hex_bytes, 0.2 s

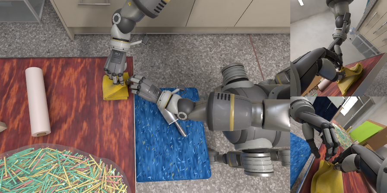R -68 558 270, -6 96 -26, -21 -26 -94, 0, tips 11 34 105, 23 41 105, 5 40 104, -9 36 47, -18 35 43. L -19 559 263, -69 62 36, 55 78 -29, 20, tips 13 -24 104, 20 -56 105, 5 -56 105, -8 -34 55, -18 -33 50. Camera 1194, 4 93 36, 100 -4 0

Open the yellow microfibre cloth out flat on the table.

7FD7FA7FD800800800FFF80080080080080080080080080080080080080080080081D7CD89E81A80E7FCC06803818800800800800800800800800800800800800800
